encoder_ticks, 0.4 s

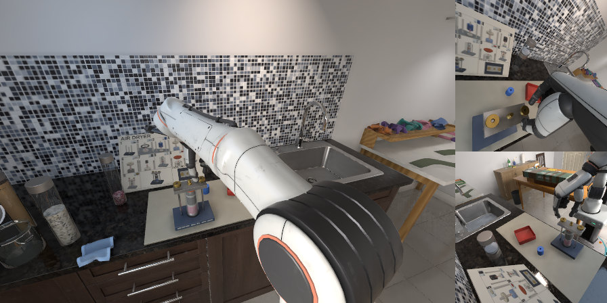R joints -19 5 88 -55 81 41, 633 100 215, 0 1 -100, 79 -61 -1, 23, tips 21 36 177, 21 98 178, 9 62 105, -14 57 94, -30 55 84. Torso joints 430. Camera 30 136 618, 86 -20 -46, -23 -97 0
1828,2104,3051,1421,2966,2519,23,21,36,177,21,98,178,9,62,105,-14,57,94,-30,55,84,430

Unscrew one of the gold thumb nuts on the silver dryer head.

1808,2165,2981,1341,3095,2601,23,21,36,177,21,97,178,9,62,105,-15,57,94,-29,55,84,430
